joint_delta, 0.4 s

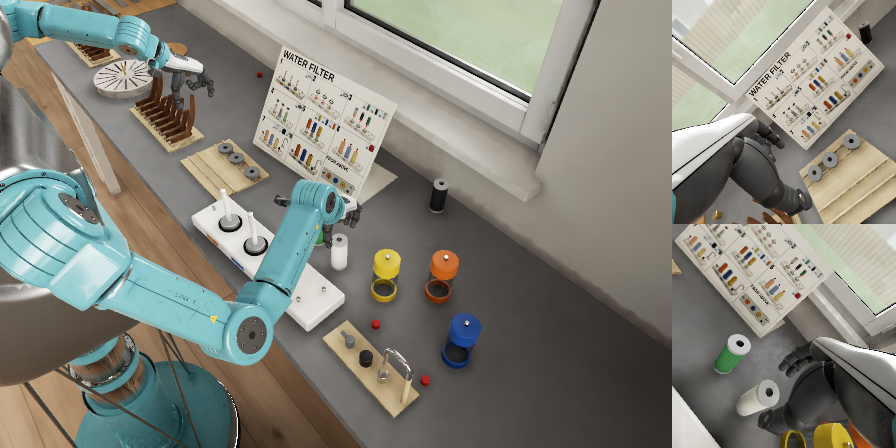R joints 31 23 -29 92 25 -69 14, 546 -188 118, 0 0 -100, 97 25 0, 64, tips 15 7 124, 24 86 126, 7 87 125. L joints 81 71 -89 115 51 -57 56, 490 328 234, 0 0 -100, -100 0 0, 50, tips 15 -2 124, 15 -90 125, 6 -44 74. Torso joints 384. Base. Camera 60 -762 948, 44 53 -73, 77 -64 0

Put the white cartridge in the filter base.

R497500498490502514493499t500500500m500500500 L500500500500500500500501i500500500m500500500 B500500500
